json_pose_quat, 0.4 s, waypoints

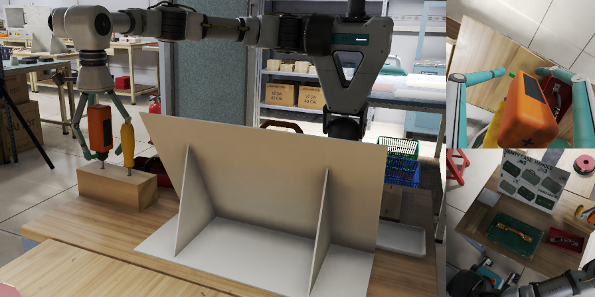R 686 -439 898, 0 0 -100, -100 0 0, 64, tips 0 -39 200, 33 19 199, -33 19 199. Camera 1371 243 1222, -84 -43 -32, -46 89 1
{"arm": {"position": [0.686, -0.439, 0.898], "rotation": [0.000, 0.707, -0.707, 0.001], "gripper": 0.064, "thumb": [0.000, -0.039, 0.200], "index": [0.033, 0.019, 0.199], "middle": [-0.033, 0.019, 0.199]}}

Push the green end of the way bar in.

{"arm": {"position": [0.685, -0.439, 0.895], "rotation": [0.000, 0.707, -0.707, 0.002], "gripper": 0.065, "index": [0.033, 0.020, 0.199], "middle": [-0.032, 0.019, 0.199]}}
